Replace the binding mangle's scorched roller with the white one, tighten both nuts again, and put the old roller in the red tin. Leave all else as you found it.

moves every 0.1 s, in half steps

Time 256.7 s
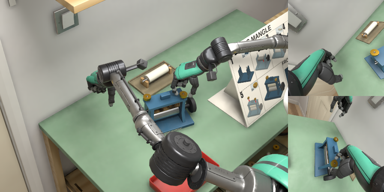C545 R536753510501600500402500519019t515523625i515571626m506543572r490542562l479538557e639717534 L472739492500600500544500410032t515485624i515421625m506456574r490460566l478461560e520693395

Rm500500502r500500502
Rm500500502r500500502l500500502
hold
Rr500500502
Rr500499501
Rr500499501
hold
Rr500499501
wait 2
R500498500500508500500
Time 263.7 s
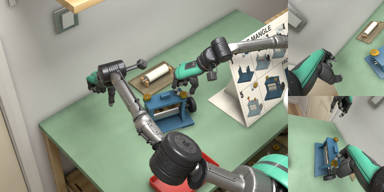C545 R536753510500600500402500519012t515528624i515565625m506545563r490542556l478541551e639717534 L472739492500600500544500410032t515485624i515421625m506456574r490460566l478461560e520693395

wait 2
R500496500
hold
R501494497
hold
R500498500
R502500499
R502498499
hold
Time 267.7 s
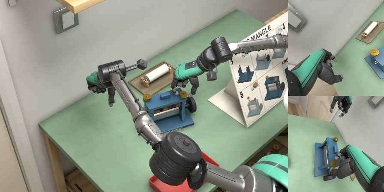C545 R536753510500600500402500519018t515523624i515571626m507543573r490540566l479539559e639717534 L472739492500600500544500410032t515485624i515421625m506456574r490460566l478461560e520693395

Rm500501502
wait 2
R502498499500510500500
R502500499500534500500
R501500497500554500500
R499498498503562501500
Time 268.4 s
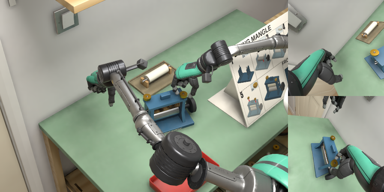C545 R536753510501600500408501540019t515523624i515571626m507543574r490540566l479539559e637715533 L472739492500600500544500410032t515485624i515421625m506456574r490460566l478461560e520693395

R499498498503564501500
R500498500502564499500
R500500500502564499500
R500500500502564499500
R499500498502562499500
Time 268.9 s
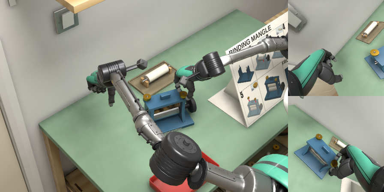C545 R536753510501600501445500584019t515523624i515571626m507543574r490540566l479539559e626710526 L472739492500600500544500410032t515485624i515421625m506456574r490460566l478461560e520693395

R499498498502552499500
R501498497502530499500
hold
hold
R501500502
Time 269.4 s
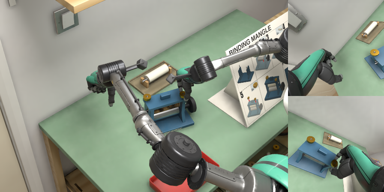C545 R536753510501600501468499595019t515523624i515571626m507543574r490540566l479539559e621709522 L472739492500600500544500410032t515485624i515421625m506456574r490460566l478461560e520693395

hold
hold
hold
Rt500504500i500494500
hold
Rt500504500i500493499
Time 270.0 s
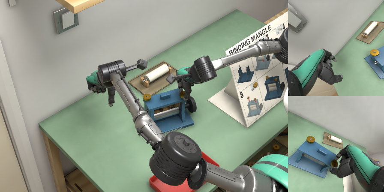C545 R536753510502600501467499595013t515527624i515566626m507543574r490540566l479539559e621709522 L472739492500600500544500410032t515485624i515421625m506456574r490460566l478461560e520693395

Rt500504500i500498499
hold
Rt500502499i501495499
Rt500506498i501491498m500500498r500500498l500500498
Rt501510497i502487497m500500497r500500497
Rm500500497r500500497l501500497
Rm500500497r500500497
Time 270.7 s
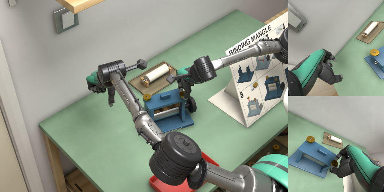C545 R536753510502600501467499595011t515528624i515565625m507544571r490540563l479539557e621709522 L472739492500600500544500410032t515485624i515421625m506456574r490460566l478461560e520693395

Rm500500497r500500497l501501498
Rm500500497r500500497l500500498
Rm500500497r500500497l500500498
hold
Rm500500497r500501497l500501498
hold
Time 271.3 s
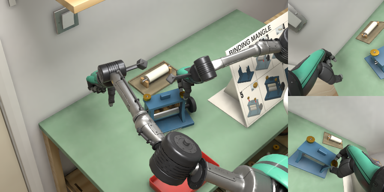C545 R536753510502600501467499595011t515529624i515565625m507544566r490540559l479540553e621709522 L472739492500600500544500410032t515485624i515421625m506456574r490460566l478461560e520693395

Rm500500497l500501498
hold
Rm500501498r500501499l500501499
hold
hold
Rr499501499
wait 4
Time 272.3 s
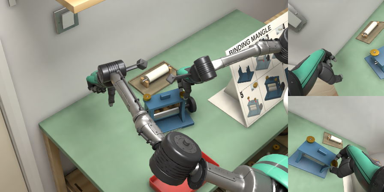C545 R536753510502600501467499595011t515529624i515565625m507545563r490542556l478542551e621709522 L472739492500600500544500410032t515485624i515421625m506456574r490460566l478461560e520693395

R502498499500490500500
R502498499498468501500
R502498499498446501500
R502498499498438501500
R500498500498436501500
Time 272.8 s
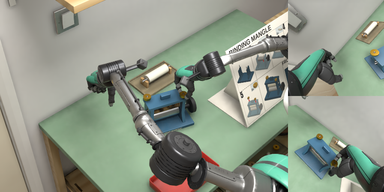C545 R536753510501600501434500575011t516529624i515565625m507545563r490542556l478542551e628710527 L472739492500600500544500410032t515485624i515421625m506456574r490460566l478461560e520693395

R499498498498436501500
R501498497500436500500
R502498499500436500500
R502498499497436499500
R500498500497446499500
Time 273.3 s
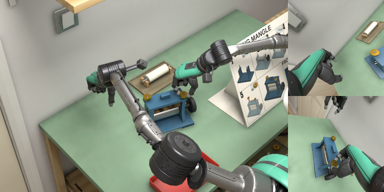C545 R536753510501600501405501532011t516528624i515565625m507545563r490542556l478542551e638715533 L472739492500600500544500410032t515485624i515421625m506456574r490460566l478461560e520693395

R500498500498470501500
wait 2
R500498500500500500500
hold
Rt499510498r500501500
R502496499
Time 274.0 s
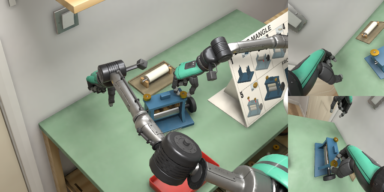C545 R535753510500600500402500519012t516528624i515564625m507545563r490543556l478542551e639717534 L472739492500600500544500410032t515485624i515421625m506456574r490460566l478461560e520693395

hold
R500494500
hold
R502498499
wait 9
R500498500
hold
hold
hold
hold
hold
hold
Rt500507498i501492498
Rt500502500i500498500
Rt500499500i500501500
Rt500499500i500501500
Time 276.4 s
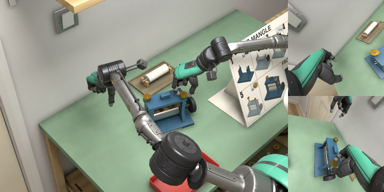C545 R535752510500600500402500519014t516526625i515565626m507545563r490543556l478542551e639717534 L472739492500600500544500410032t515485624i515421625m506456574r490460566l478461560e520693395

R502500499t500498500i500502500
Rt500498500i500502500
Rt500496500i500504500
Rt500498500m500499503r500499502l500499501
Rm500499507r500500504l500498504
Rm500498507r500499504l500499503
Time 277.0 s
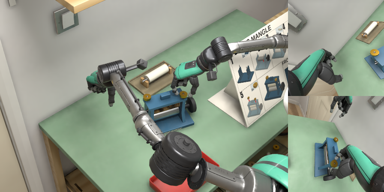C545 R536753510500600500402500519019t516523625i515570626m507544566r490542558l478540553e639717534 L472739492500600500544500410032t515485624i515421625m506456574r490460566l478461560e520693395

Rt499500500m499500506l501499505
Rm499500505r500497504l501499504
Rm500500502r500498504l501499504
Rm500500502r500499504l500500502
Rl500500501
Rr500500502l500500501
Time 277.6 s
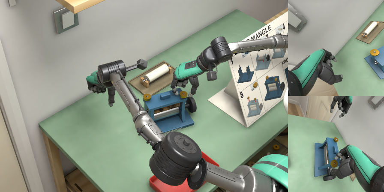C545 R536753510500600500402500519019t515523625i515570626m506543573r490540566l479539559e639717534 L472739492500600500544500410032t515485624i515421625m506456574r490460566l478461560e520693395

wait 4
Rt500504500i500495500
Rt500506500i500494500
Ri500494500
Rt500505500i500493500
Rt500503499i500496499
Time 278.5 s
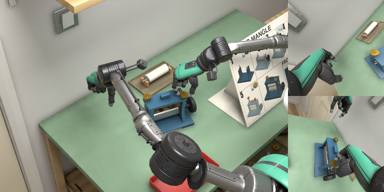C545 R536753510500600500402500519012t515527625i515565626m506543574r490540566l479539560e639717534 L472739492500600500544500410032t515485624i515421625m506456574r490460566l478461560e520693395

Rt501507498i501492497m500500499r500500498l500500499
Rt501511497i502488496m500500497r500500497l501500497
Rt501512497i502488496r500500497
Ri502488497m500500497r500500497l501501497
Rm500500497r500500497l501500497
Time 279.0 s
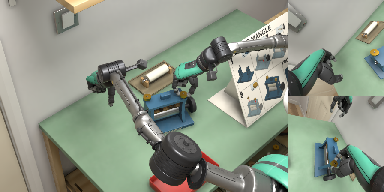C545 R535753510500600500402500519011t515528624i515564625m506543570r490540562l479540556e639717534 L472739492500600500544500410032t515485624i515421625m506456574r490460566l478461560e520693395

Rm500500497r500500497l500500498
Rm500500497r500500497l500500498
hold
Rm500500497r500501497l500501498
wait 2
Rm500501498r500501499l500501499
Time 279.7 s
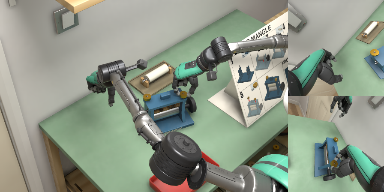C545 R535753510500600500402500519011t515528624i515564626m507544564r490541557l479541552e639717534 L472739492500600500544500410032t515485624i515421625m506456574r490460566l478461560e520693395

hold
hold
Rm500501499r500501499l500501499
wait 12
Rt501508498i501491498r500501500
Rt500502499i500497499r500501500
Rt500499500i500501500r500499500
Rt500499500i500501500r500499500
Rt500498500i500502500
Rt500498500i500502500
Rt500497500i500502500
Rt500499500i500502500m500499503r500499502l500499501
Rm500499506r500499506l501497503
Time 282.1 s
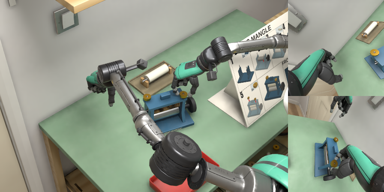C545 R536753510500600500402500519017t515524624i515568626m507545563r491541556l478542551e639717534 L472739492500600500544500410032t515485624i515421625m506456574r490460566l478461560e520693395

Rl500499504
Rm500501505l500499503
Rm500501504r500500502l500501504
Rm500500502r500500502l501499504
Rm500500502l501499504
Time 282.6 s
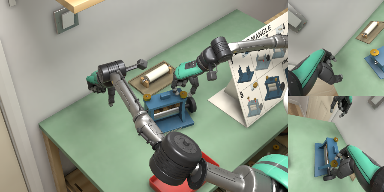C545 R536753510500600500402500519018t515524624i515569626m507545571r491541563l478540557e639717534 L472739492500600500544500410032t515485624i515421625m506456574r490460566l478461560e520693395

Rm500500502r500500502
Rr499500502
hold
Rm500499501r500500501
hold
Rm500499501
R500500500500506500500
R500500500500528500500
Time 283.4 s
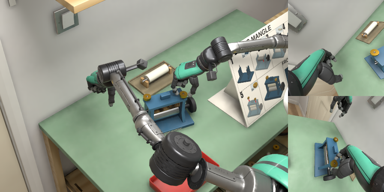C545 R536753510500600500402500520017t515524624i515569626m507543574r490540566l479539560e639717534 L472739492500600500544500410032t515485624i515421625m506456574r490460566l478461560e520693395

R500500500500550500500
R501498497500562500500
R501498497502564499500
R499498498502564499500
R500500500500564500500
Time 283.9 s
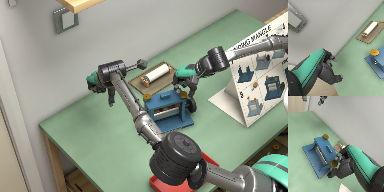C545 R535753510501600500425501567017t515524624i515569626m507543574r490540566l479539560e632712530 L472739492500600500544500410032t515485624i515421625m506456574r490460566l478461560e520693395

R500500500501564502500
R502500499502564499500
R502498499502558499500
R500498500502534499500
hold
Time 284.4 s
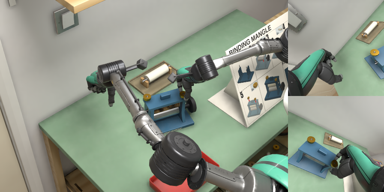C545 R535753510500600500467500594017t515524624i515569626m507543574r490540566l479539560e622709523 L471739492500600500544500410032t515485624i515421625m506456574r490460566l478461560e520693395

hold
R502500499500500500500
hold
hold
hold
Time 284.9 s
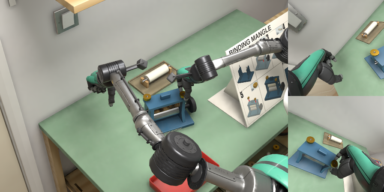C545 R536753510500600500467500594017t515524624i515569626m507543574r490540566l479539560e622709522 L472739492500600500544500410032t515485624i515421625m506456574r490460566l478461560e520693395

hold
Rt500503500i500495499
Rt500505500i500493500
R500498500i500494500
Rt500501500i500499500
Rt501505499i501495498l500500499
Rt501509498i501491497m500500497r500500497l500500497
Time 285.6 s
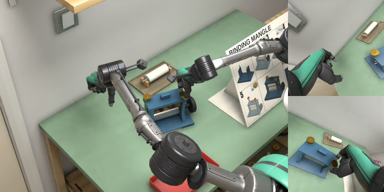C545 R536753510500600500467500594012t515527625i515565625m507543574r490540566l479539559e622709522 L472739492500600500544500410032t515485624i515421625m506456574r490460566l478461560e520693395

Rt501512497i501488497l501500497
Rm500500497r500500497
Rt501512497i502488497m500500497r500500497l501501497
Rm500500497
Rm500500497r500500497l500500498
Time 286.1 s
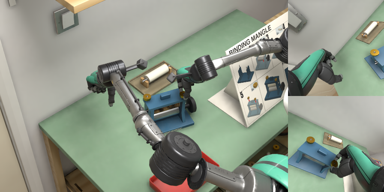C545 R535753510500600500467500594011t514528624i515564626m507544569r490540561l479540554e622709522 L472739492500600500544500410032t515485624i515421625m506456574r490460566l478461560e520693395

Rm500500497r500500497l500500498
hold
Rm500500497r499501498l500501498
hold
hold
Rm500501498r500501499l500501499
